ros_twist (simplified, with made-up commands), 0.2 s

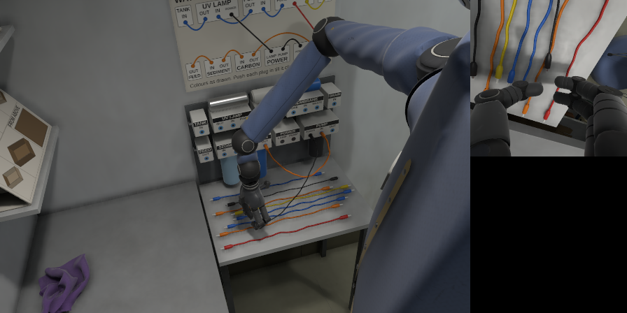R 603 -444 787, 0 0 -100, -84 54 0, 17, tips 0 -21 159, 15 19 160, -15 19 160. Base. Camera 155 474 1883, 38 -70 -61, -91 -41 -9

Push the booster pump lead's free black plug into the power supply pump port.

twist: {linear: {x: -0.051, y: -0.079, z: -0.082}, angular: {x: 0.00, y: 0.01, z: -0.09}}
gripper: {position: 0.017}
thumb: {thumb_x: 0.000, thumb_y: 0.000, thumb_z: 0.000}
index: {index_x: 0.000, index_y: 0.000, index_z: 0.000}
middle: {middle_x: 0.000, middle_y: 0.000, middle_z: 0.000}
cmd_vel: {linear: {x: 0.000, y: 0.000}, angular: {z: 0.00}}
